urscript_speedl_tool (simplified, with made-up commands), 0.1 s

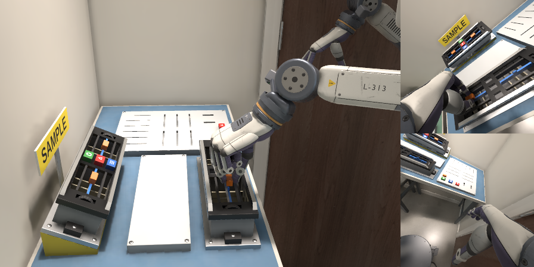R 360 333 1071, 9 98 -18, -97 13 20, 96, tips 15 -12 123, 21 106 124, 4 106 125, -13 107 122, -28 104 102. L 59 395 627, -1 100 0, 100 1 6, 1, tips 15 -36 124, 16 -58 125, 7 -45 62, -10 -42 56, -22 -41 51. Base. Camera 470, 0 44 90, 100 -1 0

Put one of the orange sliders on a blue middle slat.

right: speedl(in_tool([0.000, 0.000, 0.000, 0.00, 0.00, 0.00]), a=5)
right: rq_move(0)
right: set_thumb([0.000, 0.000, 0.000])
right: set_index([0.000, 0.000, 0.000])
right: set_middle([0.000, 0.000, 0.000])
right: set_ring([0.000, 0.000, 0.000])
right: set_little([0.000, 0.000, 0.000])
left: speedl(in_tool([-0.005, -0.006, 0.006, 0.04, 0.00, -0.09]), a=5)
left: rq_move(255)
left: set_thumb([0.000, 0.000, 0.000])
left: set_index([0.000, 0.000, 0.000])
left: set_middle([0.000, 0.000, 0.000])
left: set_ring([0.000, 0.000, 0.000])
left: set_little([0.000, 0.000, 0.000])
set_base([0.000, 0.000, 0.00])
